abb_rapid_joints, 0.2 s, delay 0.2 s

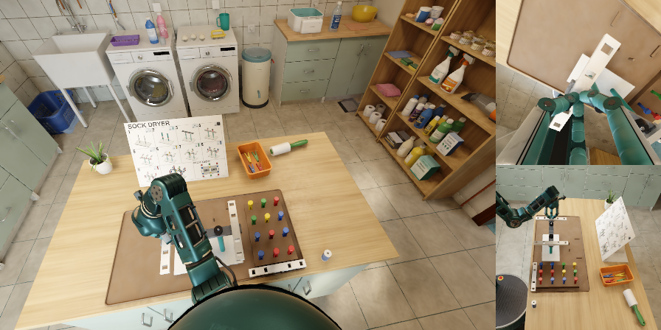R joints -34 21 106 40 -107 128, 379 284 1069, 0 0 -100, 26 -97 0, 2, tips 0 -6 153, 9 5 153, -9 5 153. Torso joints 843. Base. Head 5 49. Camera 108 6 1735, 66 5 -75, 8 -100 0
MoveAbsJ [-34.2,20.7,106.4,39.5,-107.0,127.8], vmax, fine, tool0;
g_MoveTo 1.8;
Set_thumb [0.0,-6.3,153.3];
Set_index [9.1,5.3,153.2];
Set_middle [-9.4,5.4,153.1];
Set_torso [842.5];
Set_base [0.0,0.0,0.0];
Set_head [4.6,48.9];

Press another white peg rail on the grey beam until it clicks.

MoveAbsJ [-34.4,20.1,105.5,39.2,-105.7,127.0], vmax, fine, tool0;
g_MoveTo 0.0;
Set_thumb [0.0,8.9,144.7];
Set_index [-9.9,-5.3,141.1];
Set_middle [9.8,-5.3,140.9];
Set_base [0.2,0.0,0.0];
